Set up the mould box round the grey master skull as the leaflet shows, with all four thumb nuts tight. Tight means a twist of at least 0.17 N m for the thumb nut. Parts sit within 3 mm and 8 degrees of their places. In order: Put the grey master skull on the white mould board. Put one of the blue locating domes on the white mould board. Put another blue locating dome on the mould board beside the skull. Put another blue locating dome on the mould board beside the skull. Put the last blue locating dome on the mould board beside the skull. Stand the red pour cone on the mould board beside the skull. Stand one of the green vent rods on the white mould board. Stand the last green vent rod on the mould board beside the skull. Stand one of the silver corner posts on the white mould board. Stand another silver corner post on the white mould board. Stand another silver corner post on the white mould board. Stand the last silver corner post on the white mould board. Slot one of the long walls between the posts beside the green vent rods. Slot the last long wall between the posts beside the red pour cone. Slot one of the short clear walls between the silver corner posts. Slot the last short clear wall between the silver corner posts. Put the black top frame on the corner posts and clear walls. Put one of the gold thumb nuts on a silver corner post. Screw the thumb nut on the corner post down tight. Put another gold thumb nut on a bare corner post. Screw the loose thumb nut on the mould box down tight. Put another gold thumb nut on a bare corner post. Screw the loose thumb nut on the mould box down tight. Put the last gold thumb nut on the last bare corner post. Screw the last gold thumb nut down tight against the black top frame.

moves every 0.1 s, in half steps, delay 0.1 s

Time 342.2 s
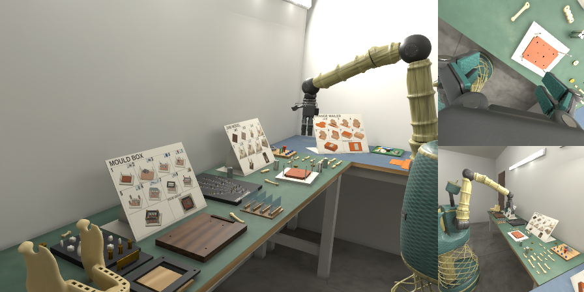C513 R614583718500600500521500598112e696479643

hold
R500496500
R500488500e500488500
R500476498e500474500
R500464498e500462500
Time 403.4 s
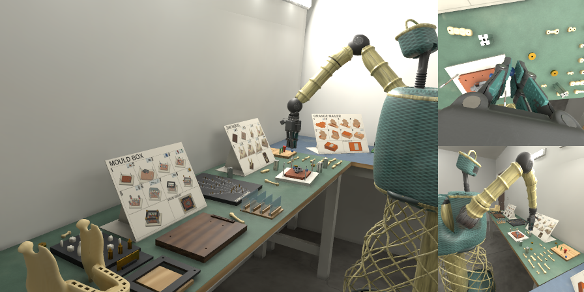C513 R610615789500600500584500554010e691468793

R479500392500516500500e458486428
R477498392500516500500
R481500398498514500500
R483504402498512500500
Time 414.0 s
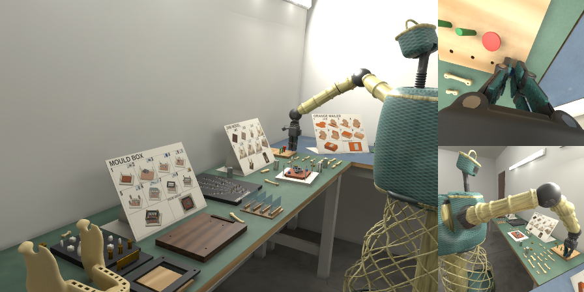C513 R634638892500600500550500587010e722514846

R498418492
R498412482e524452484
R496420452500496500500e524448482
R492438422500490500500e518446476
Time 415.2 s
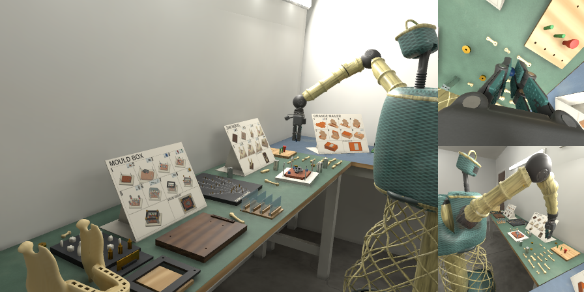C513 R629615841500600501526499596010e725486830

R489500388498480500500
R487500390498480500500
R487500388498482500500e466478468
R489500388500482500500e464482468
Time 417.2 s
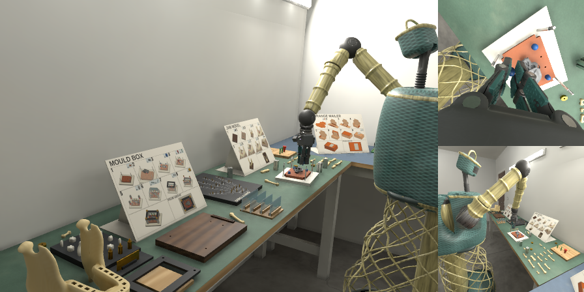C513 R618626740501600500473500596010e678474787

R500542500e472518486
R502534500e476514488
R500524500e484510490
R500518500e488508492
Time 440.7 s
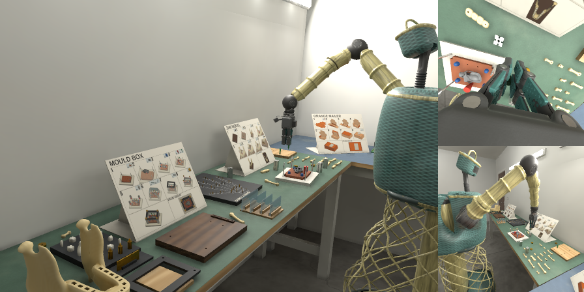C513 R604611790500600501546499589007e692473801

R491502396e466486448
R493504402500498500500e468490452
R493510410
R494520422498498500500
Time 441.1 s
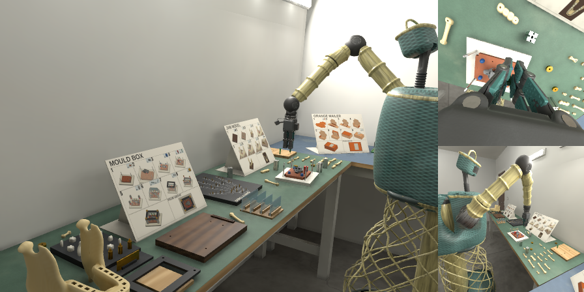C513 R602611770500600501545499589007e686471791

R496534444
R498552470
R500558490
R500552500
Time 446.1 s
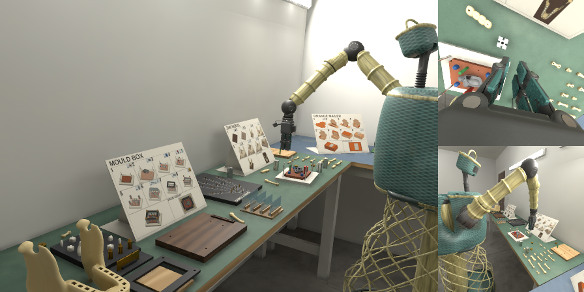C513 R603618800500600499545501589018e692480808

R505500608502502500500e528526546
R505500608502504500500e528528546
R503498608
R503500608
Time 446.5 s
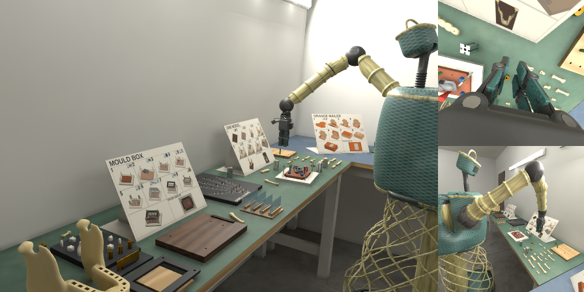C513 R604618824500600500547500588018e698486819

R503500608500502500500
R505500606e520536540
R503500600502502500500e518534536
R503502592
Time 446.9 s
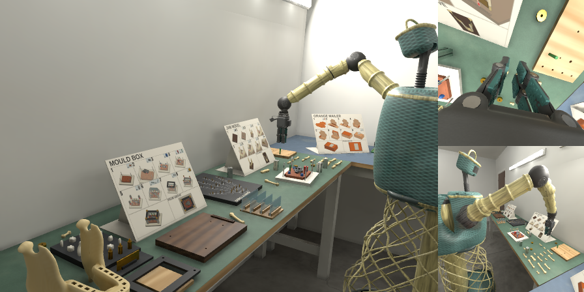C513 R605618845500600499548501588018e702492825

R503504584502502500500
R500508576
R502512568
R502516560
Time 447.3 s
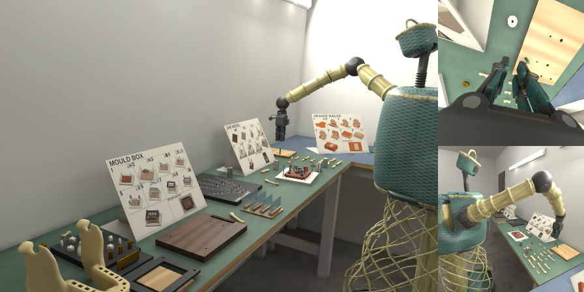C513 R606619863500600500549500587018e703499831

R502522548
R500524536e498530514
R500526522e498528512
R500526514
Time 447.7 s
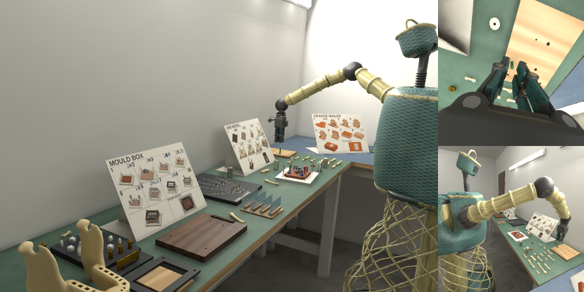C513 R606624873500600500549500587018e703506835

R500522506
R500514500
R500506498
hold
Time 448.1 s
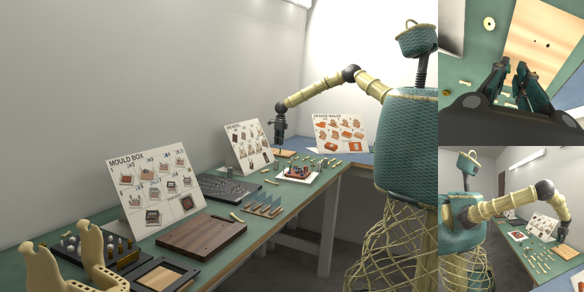C513 R606629874500600500549500587018e702510836

R500500498500502500500
hold
hold
hold
R500512498
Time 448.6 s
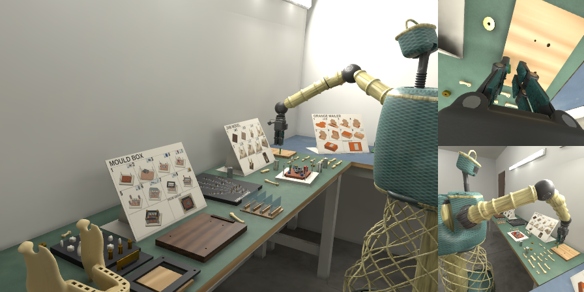C513 R606629874500600500550500587018e702510836

R500528498
R498536500
R498534500
R500526498500502502500
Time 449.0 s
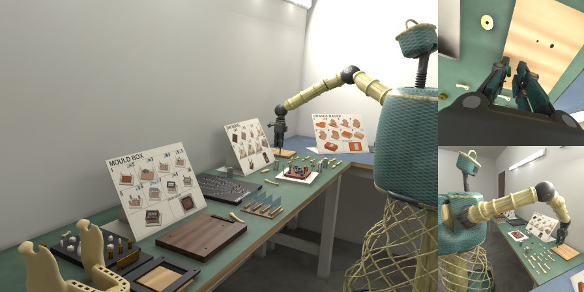C513 R606635874501600500550500587018e699513836

R500522498
R500518498
R500514500
R500506500
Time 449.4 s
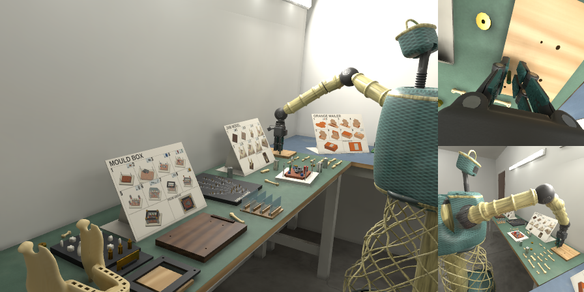C513 R606639874500600500551500586018e699515837

hold
hold
R500498498500500500482
hold
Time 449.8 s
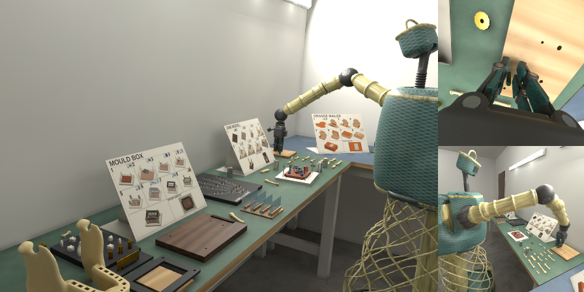C513 R606640874500600500551500586018e699516837

hold
hold
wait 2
R500492500
R500478500
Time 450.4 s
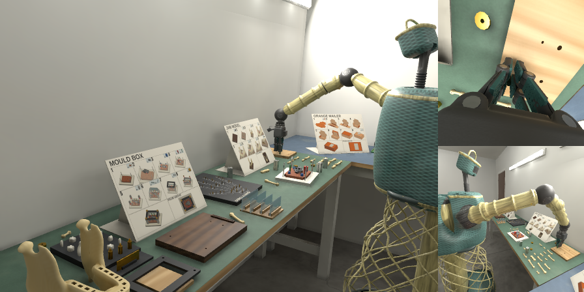C513 R606640874500600500551500586007e699516837

R500460498e512482500
R500446498e516474498
R500432498e516464492
R500418494e520456488
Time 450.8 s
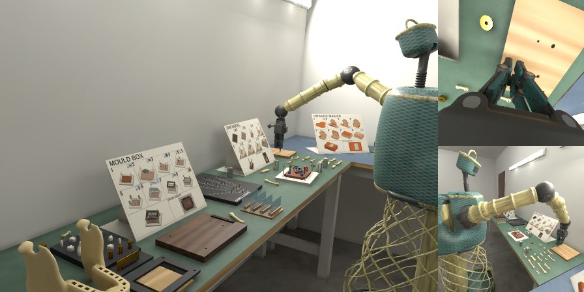C513 R606633874499600500551500586007e701511836

R500418474e520452484
R500426444500498498500e518444478
R499446418e512442472
R497464402e504446468
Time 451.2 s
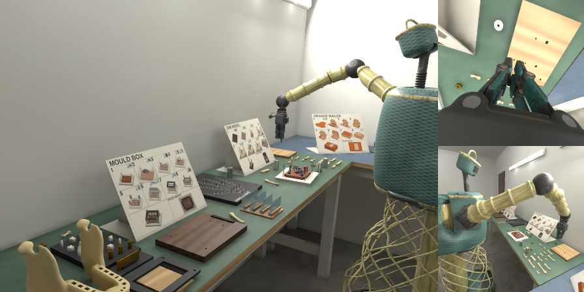C513 R606616868500600500550500587007e705500833

R499482394500498500500e498454468
R499492392e494458468
R499498394498498498500e488464468
R499500392498496498500e486468466
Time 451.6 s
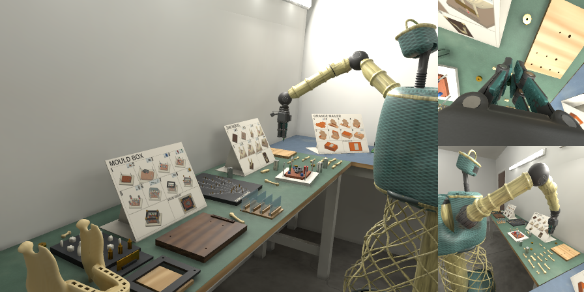C513 R606611846499600501549500587007e706489825

R499500392e484468464
R499500392e482468462
R499500394498498500500e480470460
R499500394498496500500e478472458
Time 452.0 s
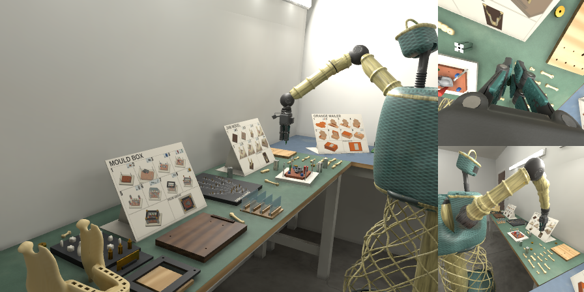C513 R606611822500600501548499588007e702481817

R499500392e476472456
R499498394500498500500e474474454
R499500394500498500500e474476452
R499500394e472478450
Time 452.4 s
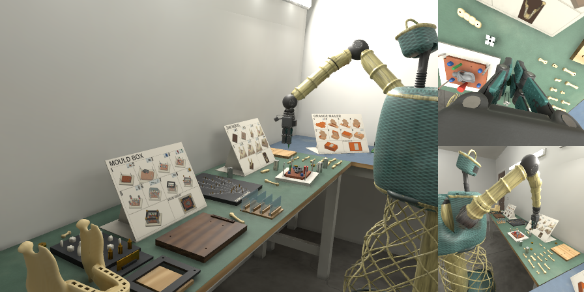C513 R606611799500600501546500589007e696475807

R499502400498498500500
R499504406
R499514416498498500500
R502524428
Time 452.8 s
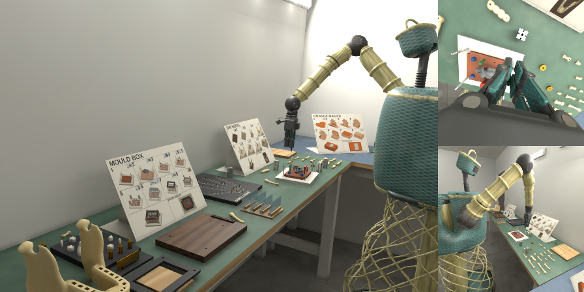C513 R605612775500600500545500589007e687470792

R500538448500498500500e464512474
R500550476
R500556494
R500552500
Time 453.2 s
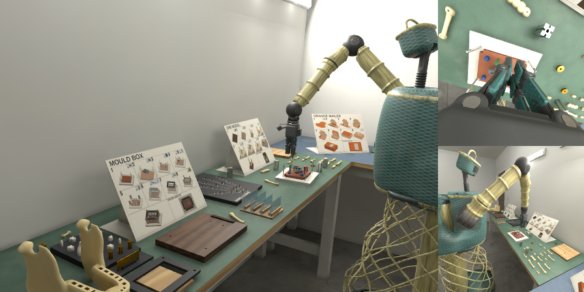C513 R605621766500600500544500590007e679474788

R500542500
R502536500
R500528500
R500520500
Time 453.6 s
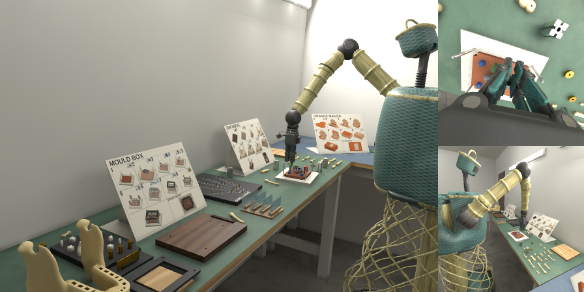C513 R605629766500600500544500590007e675477787

R500512500
hold
hold
R500500500
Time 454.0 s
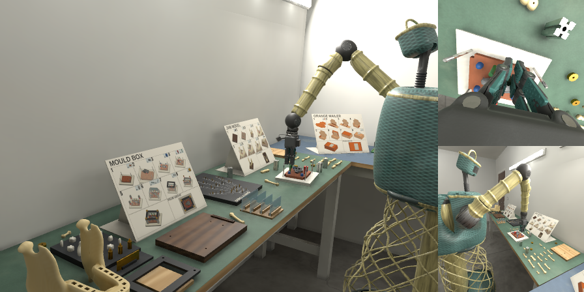C513 R605632766500600500544500590007e673478787

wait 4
R502500498
R502504498
R502506498
R500508498
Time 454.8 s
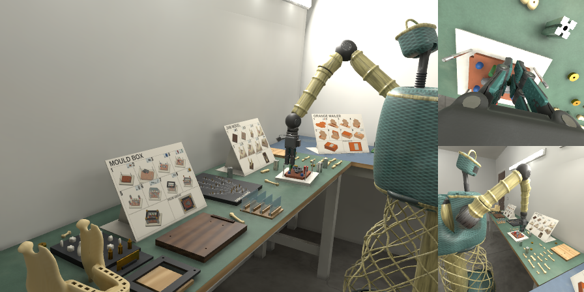C513 R605633766500600500544500590007e673479786

R500508500
R500508500
R500508500
R500510498e496508506
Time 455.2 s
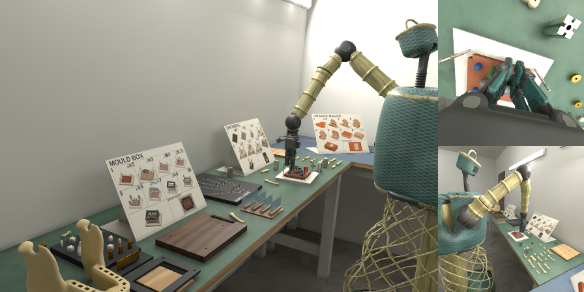C513 R605635766500600500544500590007e672479786

R500510498e496508506
R500510500
hold
R500500500
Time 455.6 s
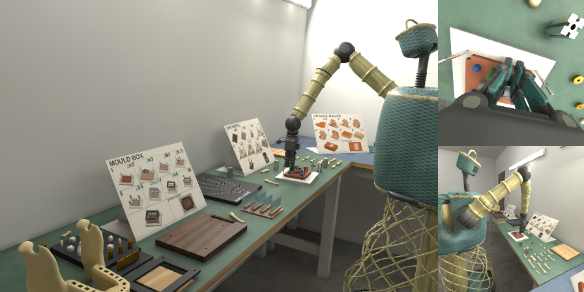C513 R605637766500600500544500590007e671481787

hold
hold
hold
hold
hold
R500500498500500500524
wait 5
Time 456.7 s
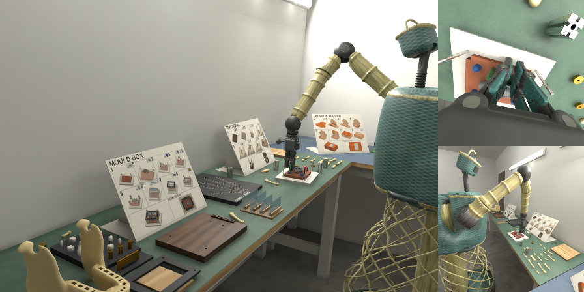C513 R605637766500600500544500590007e671481786

hold
hold
R500498500
R500484500
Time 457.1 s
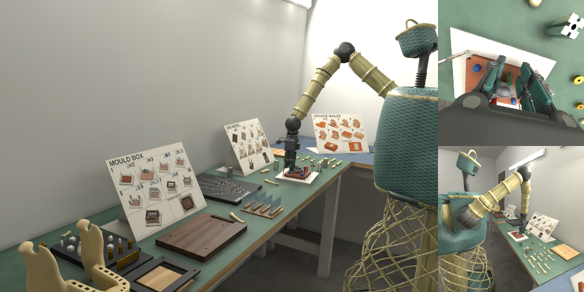C513 R605637766500600500544500590032e671481786

R500466500
R500444502
R500424504
R486430520500504500500e544476524
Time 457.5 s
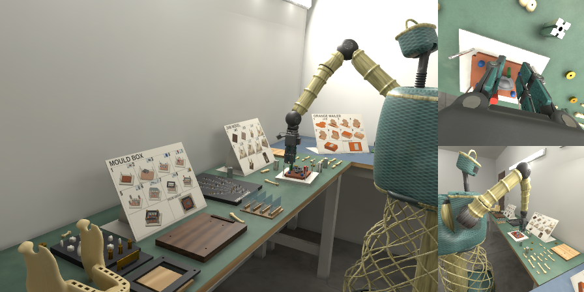C513 R605625766500600500544500590032e678474787

R470448546500506500500e530498536
R458474564498508498500
R456492566498510498500
R462504560500510500500
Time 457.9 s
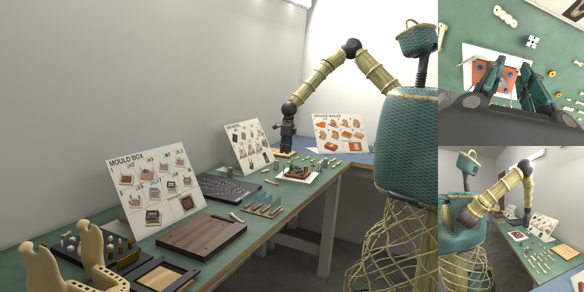C513 R598618778500600499549500587032e682477795

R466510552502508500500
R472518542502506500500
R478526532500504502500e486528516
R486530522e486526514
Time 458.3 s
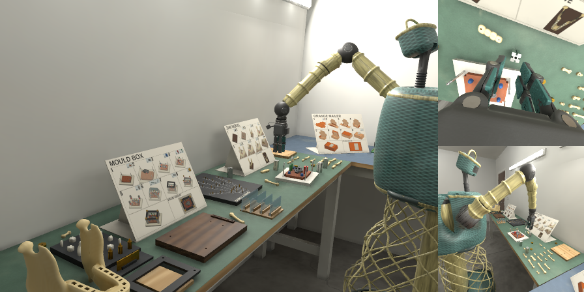C513 R592621787501600500553500585032e679481797

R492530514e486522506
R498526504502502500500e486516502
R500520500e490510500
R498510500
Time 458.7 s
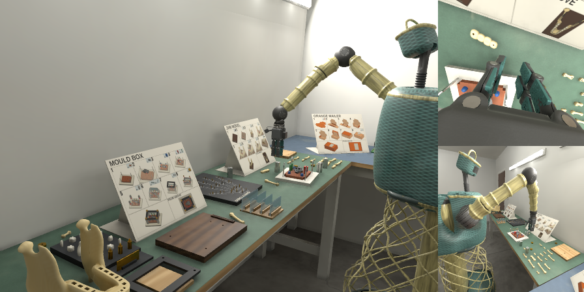C513 R591627790500600500554500584032e676486800

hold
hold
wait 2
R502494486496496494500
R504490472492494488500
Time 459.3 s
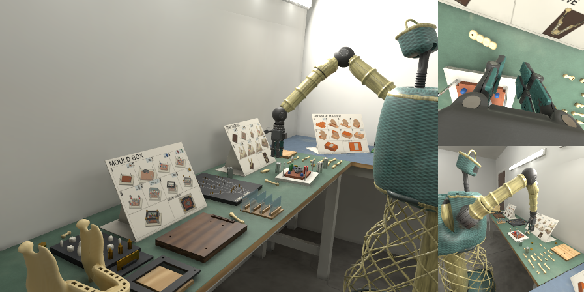C513 R590628790500600500554500584032e676487800

R504492462490494482500
R502496458488494478500
R502502462488494480500
R502508466490494482500
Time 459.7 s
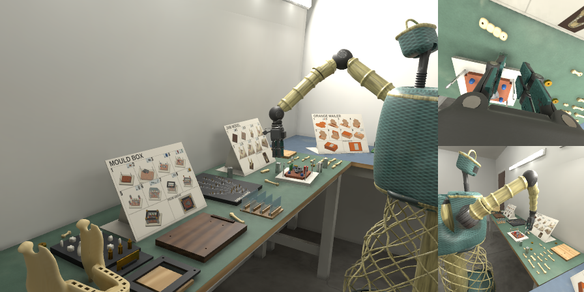C513 R591626781514599492550500587032e672492801

R502508474494496488500
R502508482496498492500
hold
R500500498
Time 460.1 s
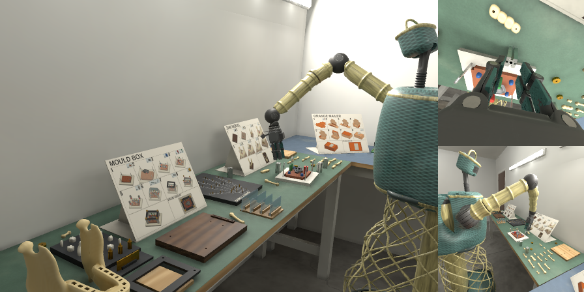C513 R591628777522597489547500588032e669496801

hold
hold
hold
R500514500500500500506
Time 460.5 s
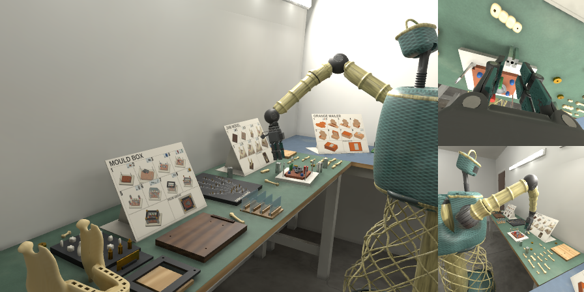C513 R591628776523597488547500588032e669496801

R500528500
R500534500
R500532498e490524508
R500526498e492520508
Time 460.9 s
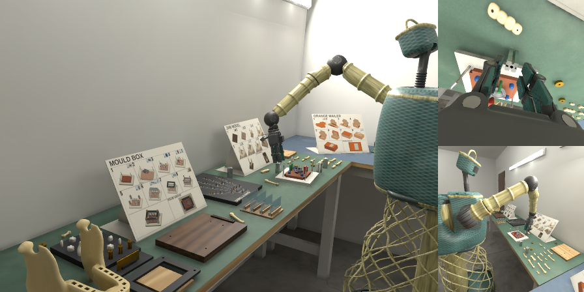C513 R591633777523597488547500588038e667499801

R500522500
R500518500
R500514498
hold
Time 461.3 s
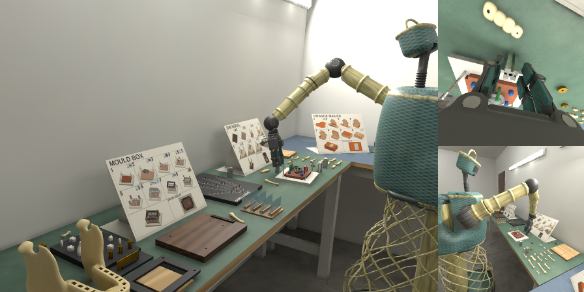C513 R591638776523597488547500588038e665502802

hold
hold
R500500500500500500462
hold
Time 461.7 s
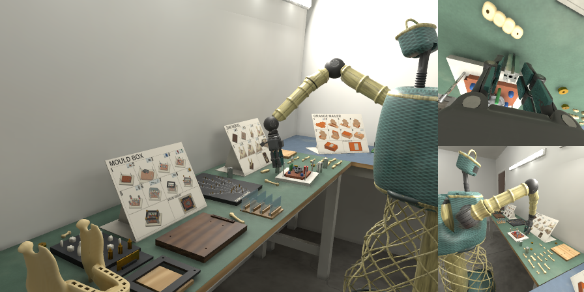C513 R591639776523597488547500588038e665503802

hold
hold
R500492498
R500480498
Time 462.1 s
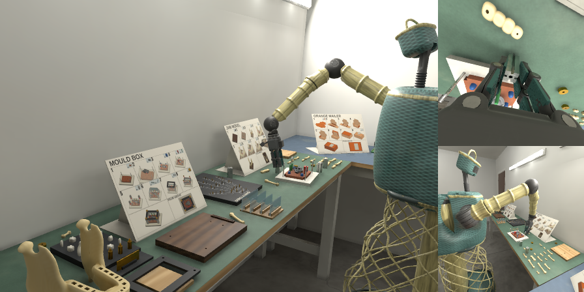C513 R591639776523597488547500588023e665502802

R500464500
R502448500
R502436500
R500424500e530462502
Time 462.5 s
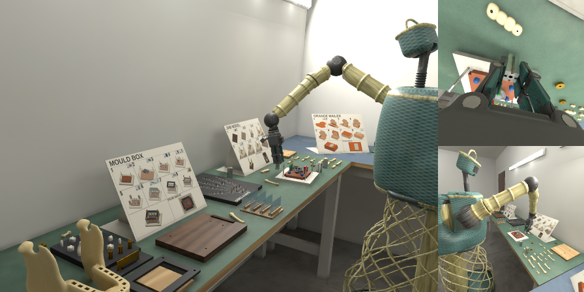C513 R591630776523597488547500588023e669496801

R502420500
R504418502
R516430502
R538452508500498498500
